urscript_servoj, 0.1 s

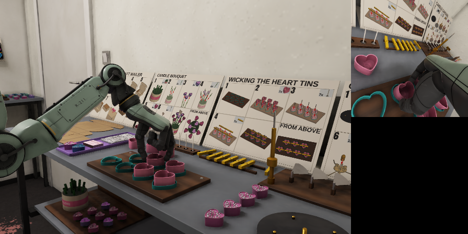R joints -2 2 119 -29 -96 43, 537 -72 47, 0 0 -100, 63 -78 0, 30, tips 20 22 149, 19 88 150, 8 54 76, -13 52 67. Torso joints 670. Base. Camera -26 -736 329, 68 71 -19, 72 -70 0
servoj([-0.0305, 0.0405, 2.0831, -0.5038, -1.6810, 0.7504])
rq_move(188)
set_thumb([0.020, 0.022, 0.149])
set_index([0.019, 0.088, 0.150])
set_middle([0.008, 0.054, 0.076])
set_ring([-0.013, 0.052, 0.067])
set_torso([0.670])
set_base([0.000, 0.000, 0.0000])

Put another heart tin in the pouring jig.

servoj([-0.0327, 0.0409, 2.0798, -0.5047, -1.6785, 0.7534])
rq_move(221)
set_thumb([0.020, 0.031, 0.147])
set_index([0.021, 0.078, 0.148])
set_middle([0.008, 0.053, 0.076])
set_base([0.000, 0.000, -0.0001])
